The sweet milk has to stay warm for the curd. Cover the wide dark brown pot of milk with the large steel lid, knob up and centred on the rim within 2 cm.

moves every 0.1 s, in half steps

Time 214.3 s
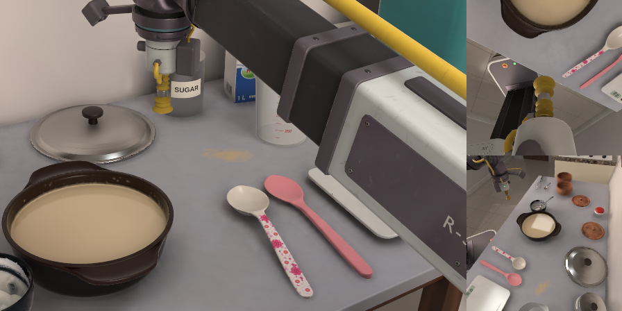C531 R484598448500600500521500598040e499554428

hold
R495502511
R489504530
R479506554
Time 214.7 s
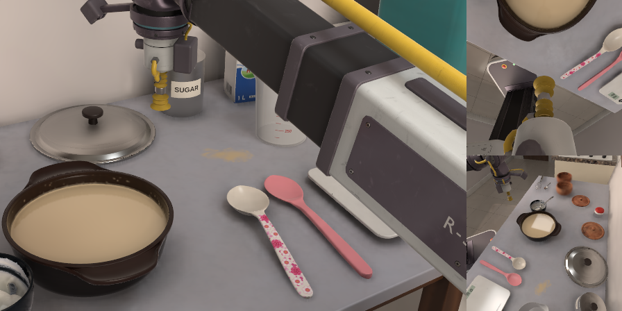C531 R483598451500600500521500598040e498555431

R473508571
R467512586
R464514598
R461516605
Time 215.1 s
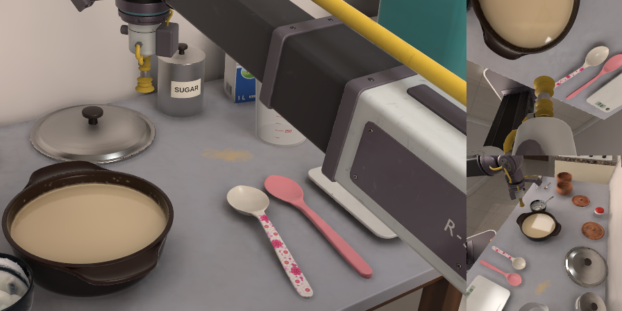C531 R477601467500600500521500598040e491556447

R460516607
R460518607
R460520607
R461522605
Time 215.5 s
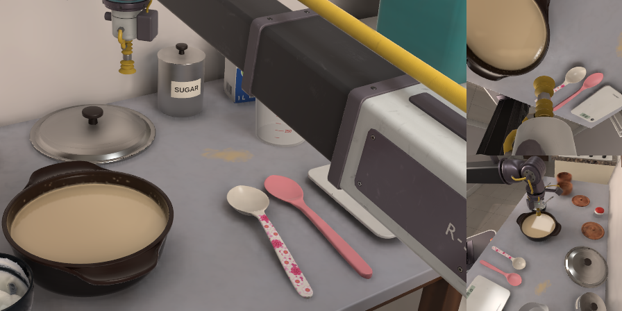C531 R467605492500600500521500598040e483559468

R459524604
R461524603
R461526603
R461530603
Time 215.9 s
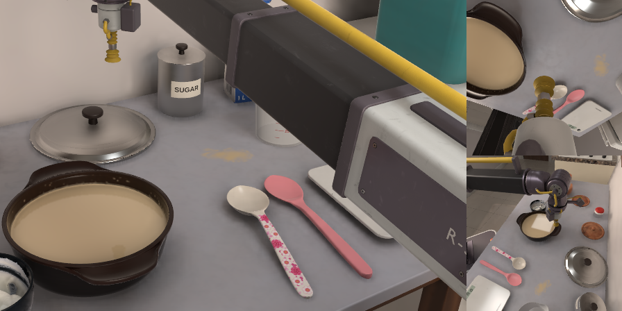C531 R460609510500600500521500598040e474563490

R461532603
R462536601
R461538599
R462546597
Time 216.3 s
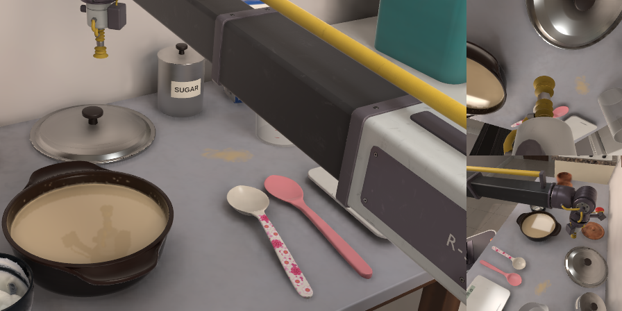C531 R451618534500600500521500598040e466570510

R465552596
R468560589
R469570580
R476574564
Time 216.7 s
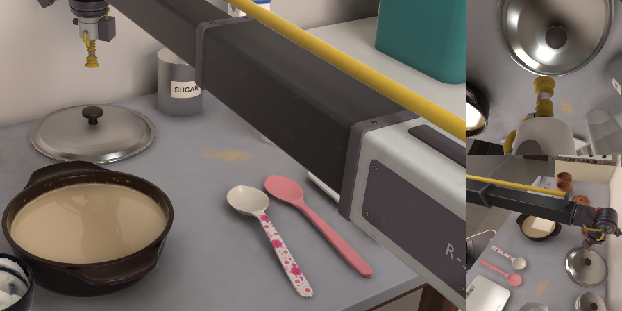C531 R445631551500600500521500598040e458581528

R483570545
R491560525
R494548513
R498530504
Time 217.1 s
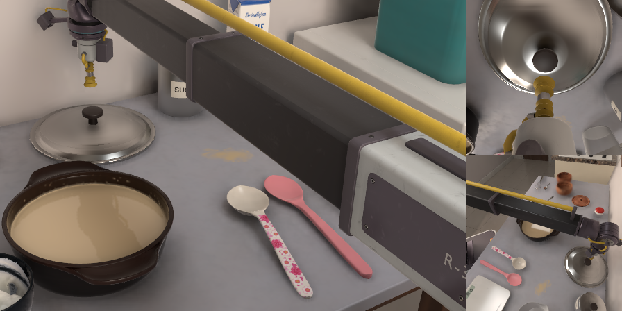C531 R443643556500600500521500598040e456592535

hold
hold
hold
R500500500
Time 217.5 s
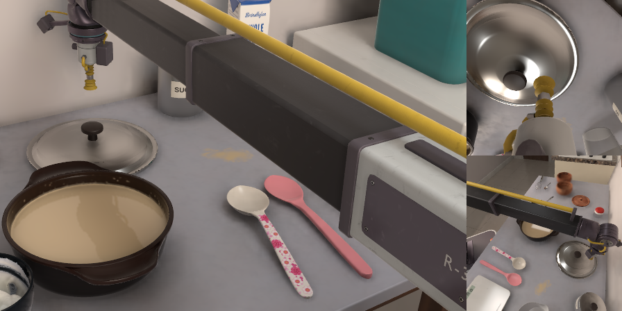C531 R443643556500600500521500598040e456594535

hold
hold
R502502486
R504504465
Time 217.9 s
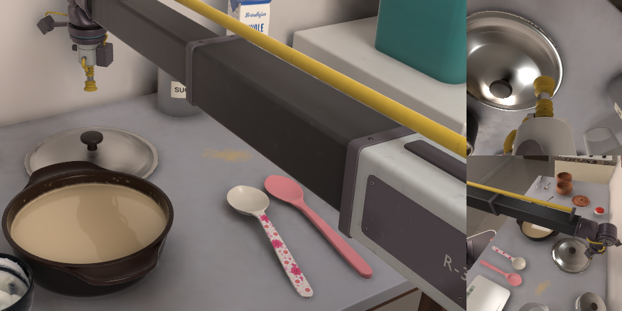C531 R443644555500600500521500598040e456594534

R507504444
R509506434
R509506439
R506506450
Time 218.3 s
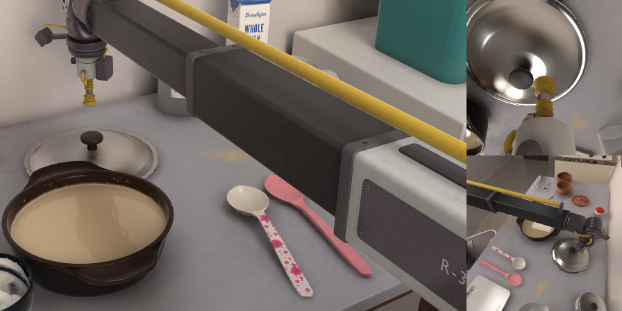C531 R445645542500600500521500598040e458595522

R505504469
hold
hold
hold
hold
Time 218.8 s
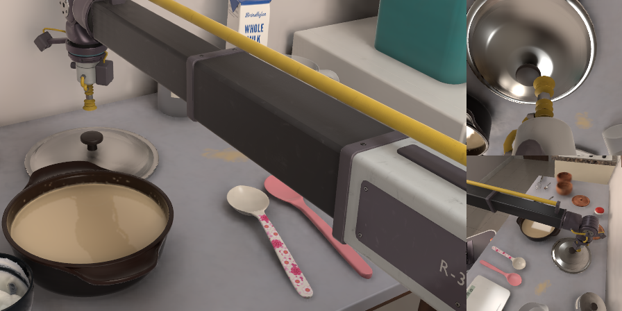C531 R445645540500600500521500598040e459595518

R501502487
R505508474500500500460
R507520464
R507532464
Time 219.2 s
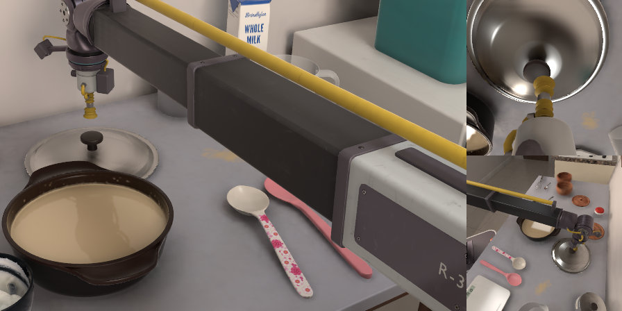C531 R446648534500600500521500598040e460597514

R504538476
R502536490
R501528498
R500520500
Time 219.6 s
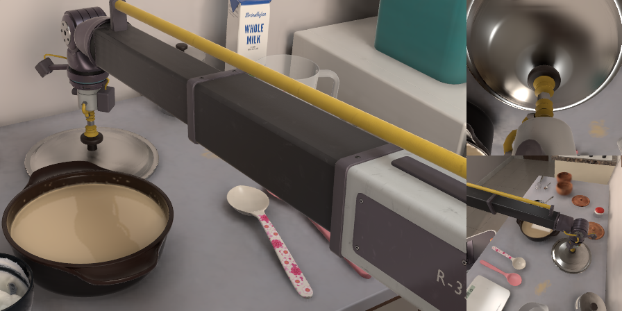C531 R447655532500600500521500598000e460603511

hold
hold
hold
R500492500
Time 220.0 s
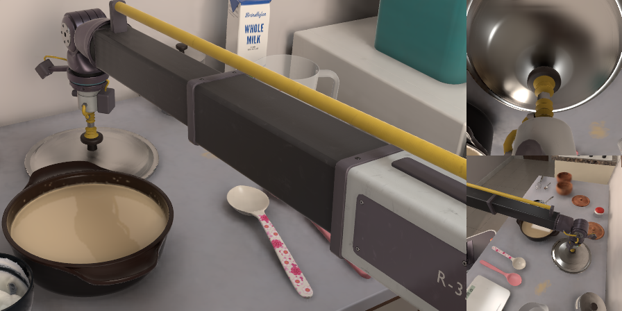C531 R447655532500600500521500598000e460604511

R500480500
R500462504
R500450511
R498438514
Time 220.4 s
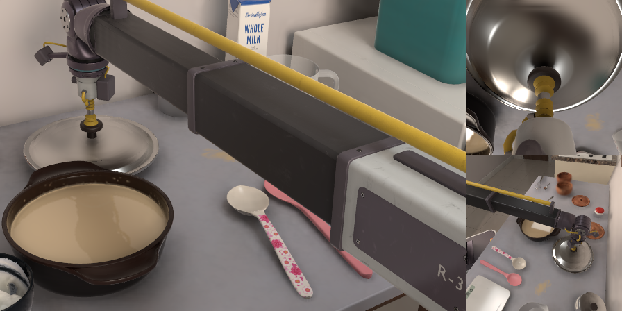C531 R447648534500600500521500598000e460599512

R498430514
R499428508
R500432504
R500440500
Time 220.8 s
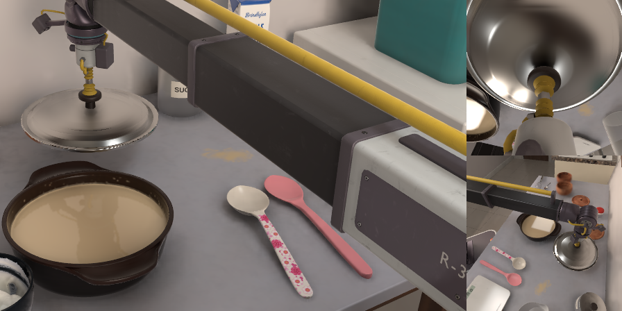C531 R446635535500600500521500598000e460587514

R500450500
R500468500
hold
hold
hold
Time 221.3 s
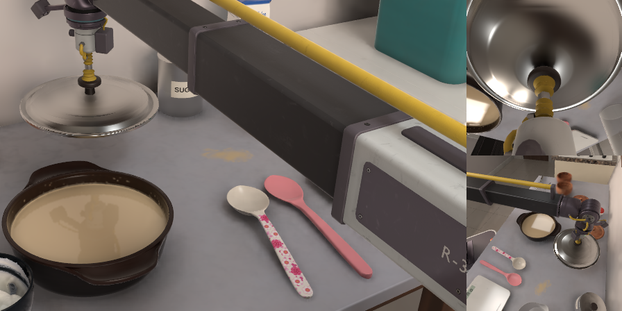C531 R446629535500600500521500598000e460581514

R502494481
R506488461
R510484437
R512486422
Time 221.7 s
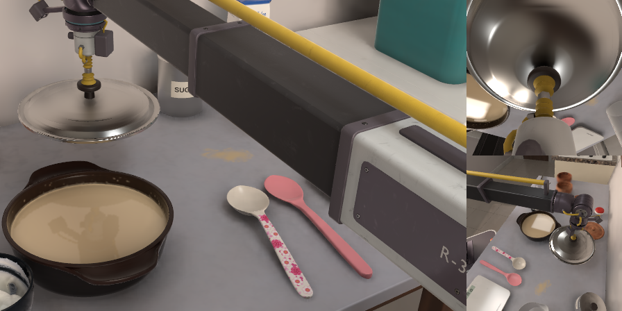C531 R448627526500600500521500598000e461579507

R515488406
R516490393
R517492387
R517494385
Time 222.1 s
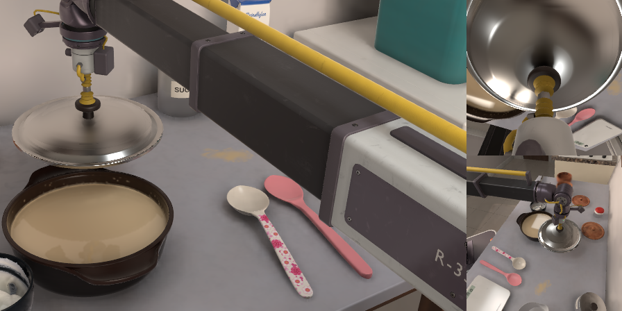C531 R451626505500600500521500598000e465578487

R518496388
R517500387
R517504387
R517506392
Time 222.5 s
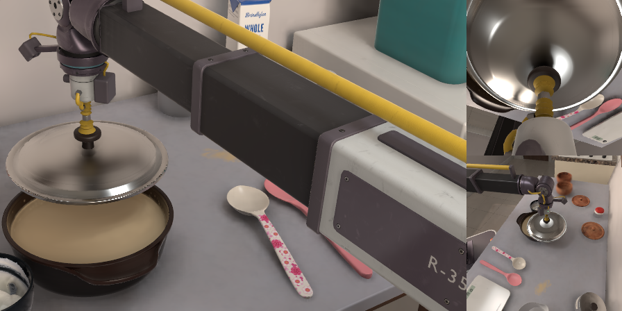C531 R454626481500600500521500598000e470578465

R514508403
R513510421
R509512440
R506512461
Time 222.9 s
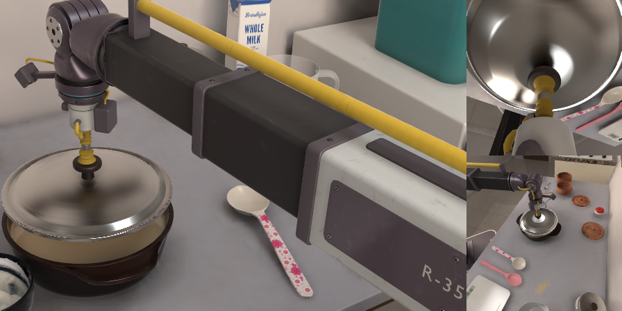C531 R457629466500600500521500598000e473580448

R504508482
R501502494
hold
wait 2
R502510501
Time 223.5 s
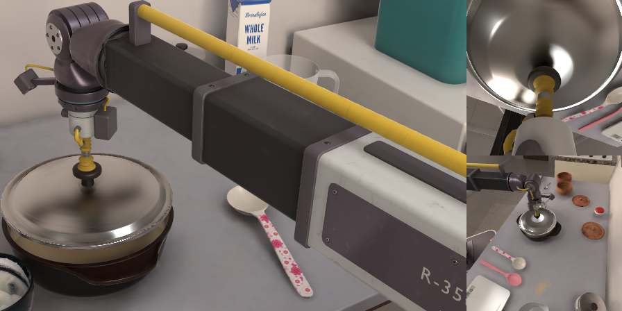C531 R457630465500600500521500598000e473581446

R502522501
R500528500
R500526500
R500520500
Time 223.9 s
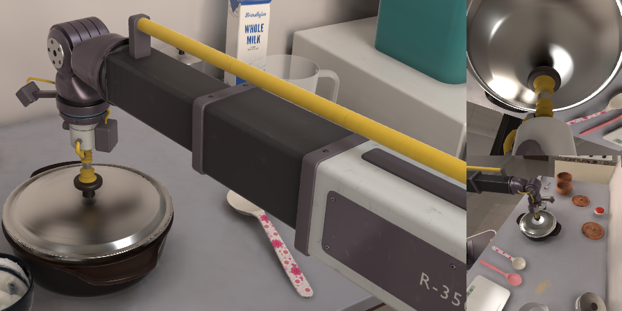C531 R457635465500600500521500598000e474586446

R500514500
hold
hold
R500506500500500500530
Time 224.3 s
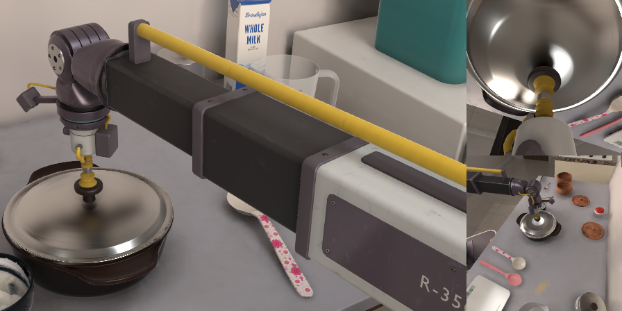C531 R457637465500600500521500598000e473587446

hold
hold
hold
hold
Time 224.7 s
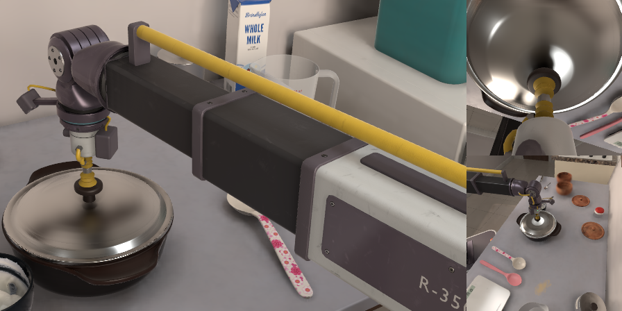C531 R457637465500600500521500598040e473588446

hold
R500494500
R501480498
R503460497
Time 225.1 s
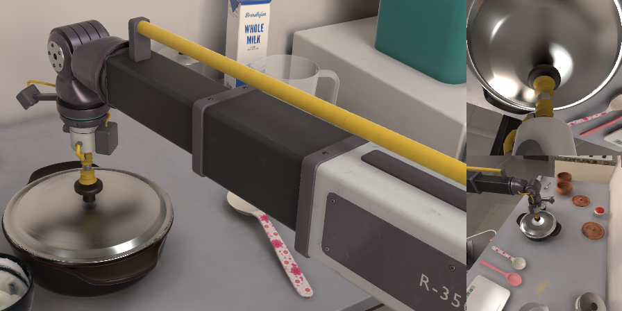C531 R457636465500600500521500598040e474587446

R504442495
R511424490
R517414481
R528412471
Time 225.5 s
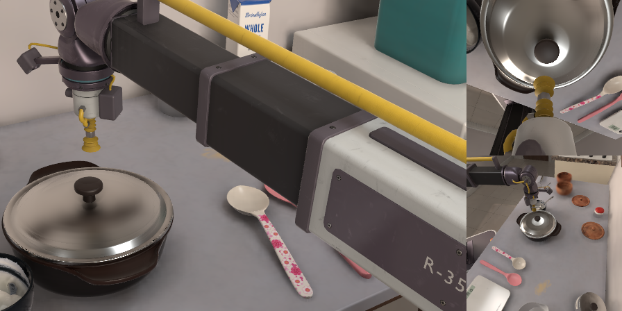C531 R460619462500600500521500598040e476574444

R534418462
R537436461
R532454466
R523472477
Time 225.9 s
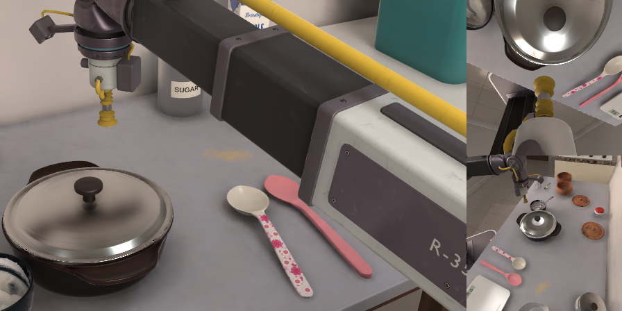C531 R466608456500600500521500598040e482562437

R511488490
hold
hold
hold
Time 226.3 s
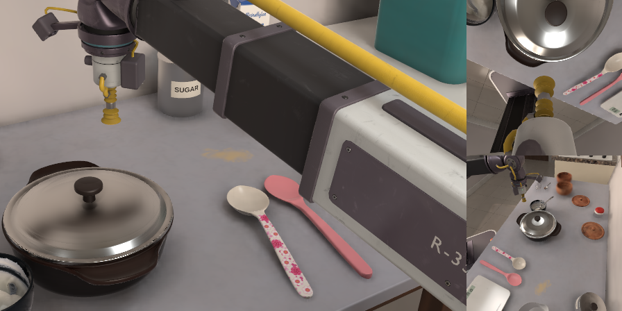C531 R467606454500600500521500598040e484561435

hold
hold
hold
hold
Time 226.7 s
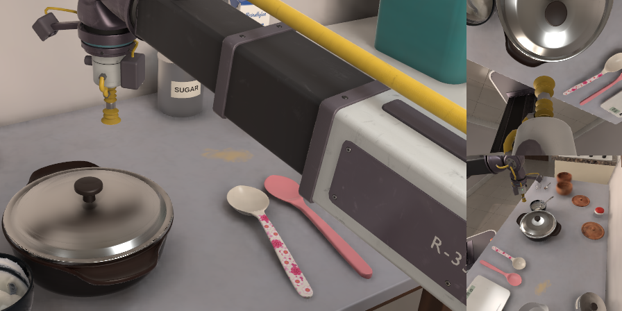C531 R467606454500600500521500598040e484561435

done
